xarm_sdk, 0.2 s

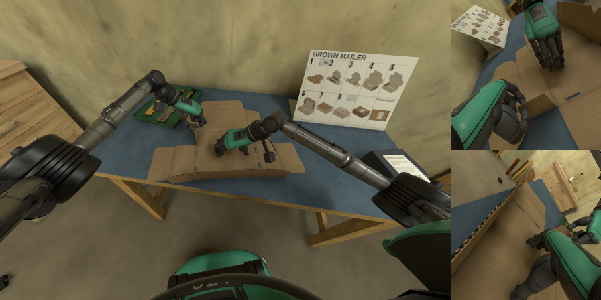R 489 -101 813, 22 -1 -97, 15 99 3, 96, tips 10 -11 123, 19 101 125, 4 101 125, -12 103 122, -28 101 104. L 617 35 851, 1 0 -100, -3 100 0, 0, tips 18 -43 104, 19 -57 108, 7 -45 63, -10 -42 56, -22 -42 51. Base. Head -9 43. Camera 136 -12 1279, 63 -11 -77, -15 -99 2
right.set_servo_cartesian([488.5, -101.2, 813.5, 178.5, 12.9, 171.2])
right.set_gripper_position(850)
right.move_thumb(10.5, -10.9, 123.0)
right.move_index(18.8, 101.2, 125.5)
right.move_middle(4.3, 100.5, 124.6)
right.move_ring(-12.4, 102.8, 121.6)
right.move_little(-27.9, 100.9, 104.2)
left.set_servo_cartesian([617.2, 35.4, 851.3, 179.9, 0.5, -178.5])
left.set_gripper_position(0)
left.move_thumb(18.0, -42.8, 104.0)
left.move_index(19.1, -57.1, 107.5)
left.move_middle(6.6, -44.7, 63.2)
left.move_ring(-9.8, -42.1, 56.1)
left.move_little(-22.2, -42.1, 50.6)
base.move(0.0, 0.0, 0.0)
head.move(-8.6, 43.0)

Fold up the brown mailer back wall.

right.set_servo_cartesian([488.5, -105.0, 791.3, 179.9, 11.7, 171.5])
right.set_gripper_position(723)
right.move_thumb(15.0, 0.1, 126.5)
right.move_index(20.8, 97.7, 126.5)
right.move_middle(4.3, 100.0, 125.7)
right.move_ring(-12.5, 103.0, 121.7)
right.move_little(-28.1, 102.4, 103.4)
left.set_servo_cartesian([603.1, 36.0, 857.3, 180.0, 4.9, -180.1])
left.move_thumb(20.2, -58.4, 93.6)
left.move_index(22.1, -39.1, 95.0)
left.move_middle(6.7, -44.3, 63.4)
left.move_ring(-10.0, -41.9, 56.4)
left.move_little(-21.8, -42.1, 50.4)
base.move(0.1, -0.1, 0.0)
